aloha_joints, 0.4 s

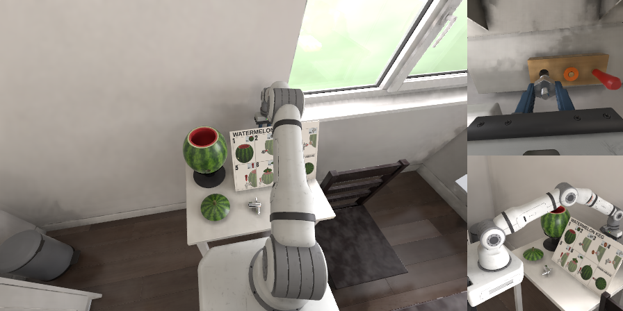R joints 14 66 58 0 56 -14, 751 -167 107, 0 0 -100, -1 100 0, 33. Torso joints 609. Base. Head -10 50. Camera 0 137 837, 63 -11 -77, -17 -98 0
[0.237, 1.157, 1.005, 0.000, 0.976, -0.243, 0.30, 0.609, 0.000, 0.000, 0.000, -0.174, 0.871]

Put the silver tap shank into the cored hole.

[0.237, 1.100, 1.022, 0.000, 1.016, -0.243, 0.00, 0.610, 0.000, 0.000, -0.001, -0.175, 0.871]
